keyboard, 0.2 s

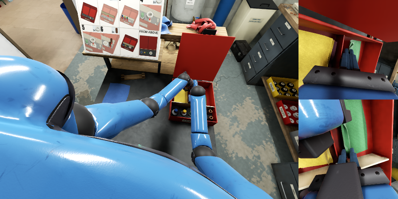R 328 761 410, 31 93 22, 95 -28 -14, 14. L 340 762 521, 59 79 20, 81 -58 -12, 3. Base. Head 26 60. Camera 800, 0 87 50, 100 0 0

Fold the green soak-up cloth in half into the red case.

R> a3 r4 z2 L> a3 r4 w1 z15 B 0 0 -0.1
